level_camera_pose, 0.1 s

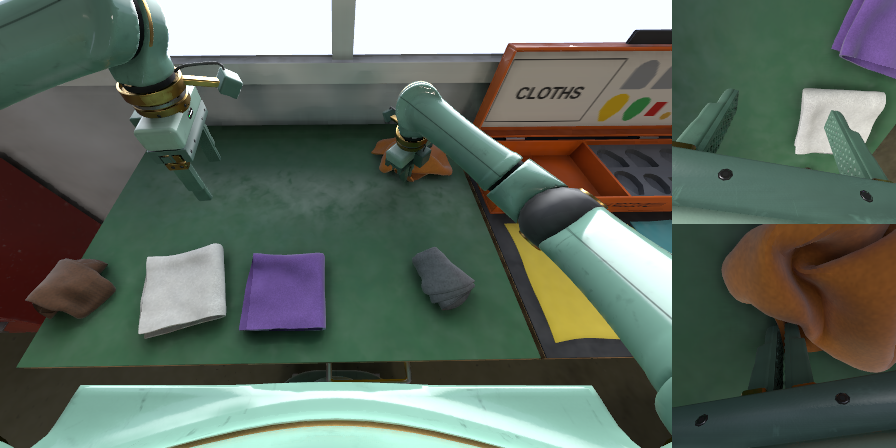R 181 464 452, 15 98 13, 73 -19 65, 5. L -214 296 292, 0 100 0, 11 0 -99, 80. Base. Head 0 57. Camera 1279, 0 84 54, 100 0 0
R545616363515598513573481565005 L446574323500600500511500401080 B500500500 E500500

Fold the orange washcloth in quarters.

R545617363515598512573481565006 E501500
